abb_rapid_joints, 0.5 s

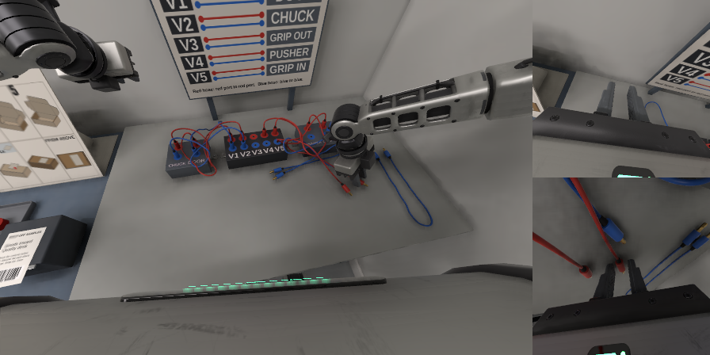R joints 94 41 -126 103 82 -87 -159, 373 -296 19, -18 -47 -87, 71 -67 21, 23. L joints 98 64 -97 114 48 -67 -110, 555 300 238, 75 13 -64, 17 -98 0, 23. Torso joints 424. Base. Head -3 57. Camera 110 -4 463, 54 -3 -84, -6 -100 0
T_ROB_R: MoveAbsJ [93.5,40.7,-126.0,103.4,81.7,-86.5,-159.5], vmax, fine, tool0;
T_ROB_R: g_MoveTo 23.3;
T_ROB_L: MoveAbsJ [98.5,63.9,-97.1,114.2,47.5,-66.8,-109.6], vmax, fine, tool0;
T_ROB_L: g_MoveTo 22.7;
Set_torso [423.8];
Set_base [0.0,0.0,0.0];
Set_head [-3.4,57.3];

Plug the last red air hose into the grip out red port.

T_ROB_R: MoveAbsJ [93.5,40.7,-126.0,103.4,81.6,-86.5,-159.4], vmax, fine, tool0;
T_ROB_R: g_MoveTo 0.0;
Set_base [-0.1,0.0,0.0];
Set_head [-3.3,57.2];
